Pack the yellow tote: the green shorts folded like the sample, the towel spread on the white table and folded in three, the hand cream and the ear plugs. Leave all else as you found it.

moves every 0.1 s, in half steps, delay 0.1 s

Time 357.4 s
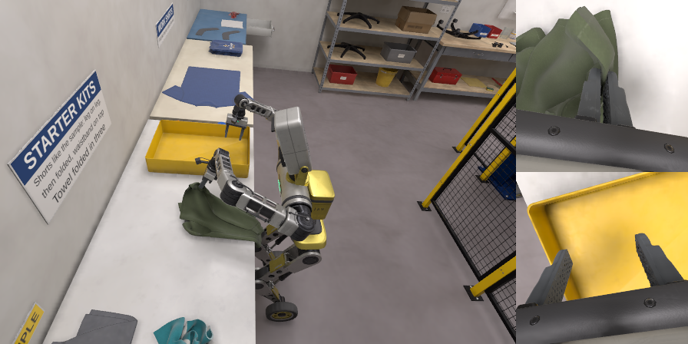C543 R491739572485598485401485501070e557722603 L455769502454588488507518598005e498706441

L485554533499506506500
L487552529499506506500
L489550526499504506500
L492548525499504506500e501566522
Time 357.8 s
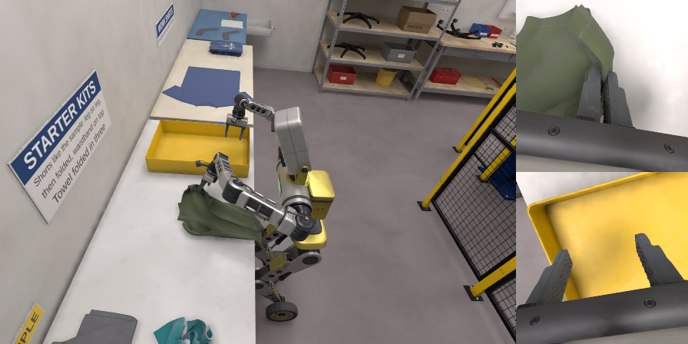C543 R491739571485598485401485501070e557722603 L452780509450586488510520597005e500714449

L492540521500504504500e494588506
L496534518500506504500e500612500
L495524509500502504500e507606500
L494516499e507564500
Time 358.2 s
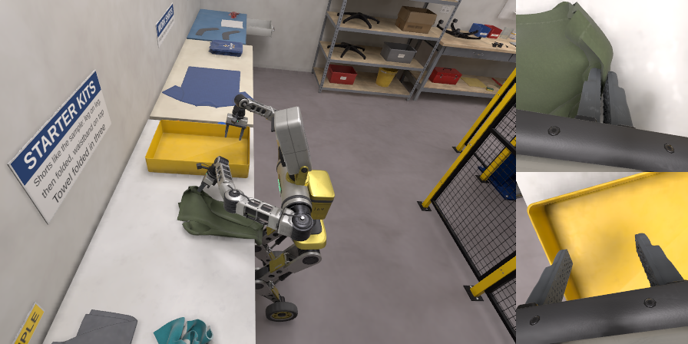C543 R491739571485598485401485501070e557722603 L451788512448584488512521597005e500735450

Le503524499
L498498499499500502500
hold
hold
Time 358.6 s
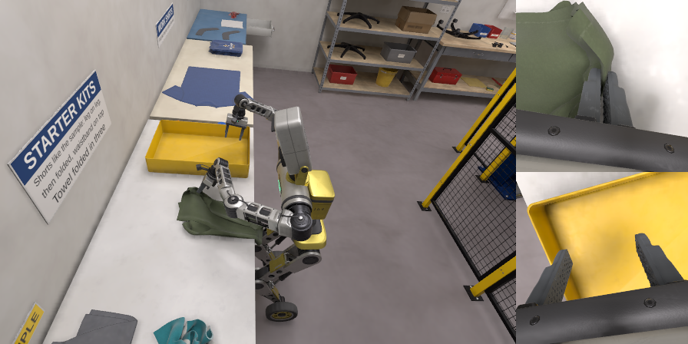C543 R491739572485598485401485501070e557722603 L451788512447584488511522597005e500738450

L499500502
L499500502500500500517
hold
L500500500
hold
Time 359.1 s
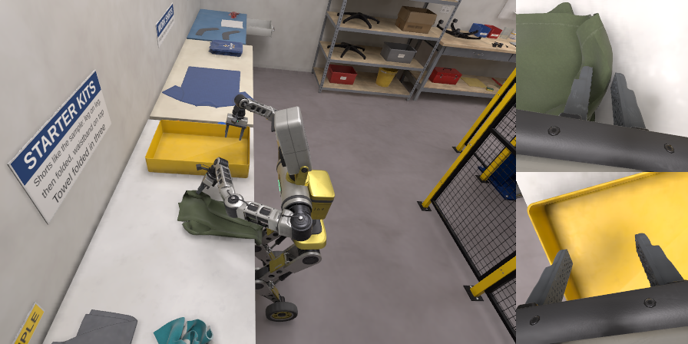C543 R491739572485598485401485501070e557722603 L450788512447584488511522597022e501738450

hold
L503486499504502498500
L507470497509506496500
L510456495512508496500
